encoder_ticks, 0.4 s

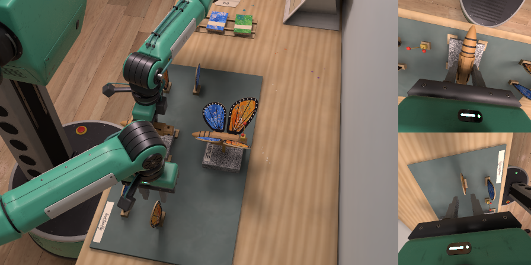R joints 81 69 -77 115 -89 93 -48, 507 -358 146, 0 6 -100, -100 -6 0, 30. L joints 84 0 -91 101 84 -90 -76, 420 -138 88, 0 0 -100, -6 100 0, 33. Torso joints 582. Camera 738 -798 1015, -17 58 -80, 97 26 -1
2972,2834,1170,3354,1040,3106,1501,30,3000,2052,1016,3201,2999,1022,1188,33,582

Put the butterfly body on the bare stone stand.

2972,2834,1170,3354,1040,3106,1501,30,3002,2053,1018,3203,3002,1020,1188,0,582
